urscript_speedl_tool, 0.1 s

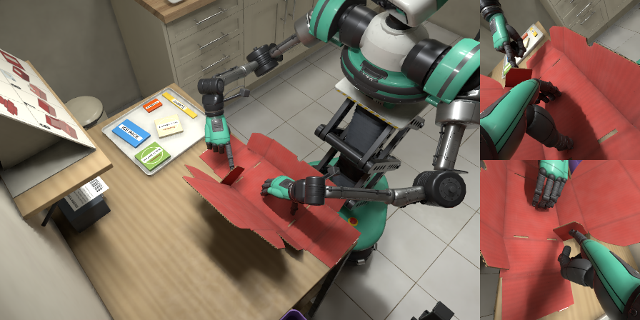R -76 916 729, -1 100 7, 16 7 -98, 0, tips 30 83 88, 28 144 96, 5 40 64, -10 38 59, -21 38 55. L 110 949 556, -2 100 0, 63 1 -78, 82, tips 8 2 124, 21 -95 126, 3 -96 125, -13 -97 121, -28 -97 106. Base. Camera 1785, -2 80 60, 100 3 0

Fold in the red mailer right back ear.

speedl(in_tool([0.089, 0.084, 0.007, 0.09, -0.02, 0.44]), a=5) # right
rq_move(255) # right
set_thumb([0.000, 0.000, 0.000]) # right
set_index([0.000, 0.000, 0.000]) # right
set_middle([0.000, 0.000, 0.000]) # right
set_ring([0.000, 0.000, 0.000]) # right
set_little([0.000, 0.000, 0.000]) # right
speedl(in_tool([0.000, 0.000, 0.000, 0.00, 0.00, 0.00]), a=5) # left
rq_move(40) # left
set_thumb([0.000, 0.000, 0.000]) # left
set_index([0.000, 0.000, 0.000]) # left
set_middle([0.000, 0.000, 0.000]) # left
set_ring([0.000, 0.000, 0.000]) # left
set_little([0.000, 0.000, 0.000]) # left
set_base([0.000, 0.000, 0.00])
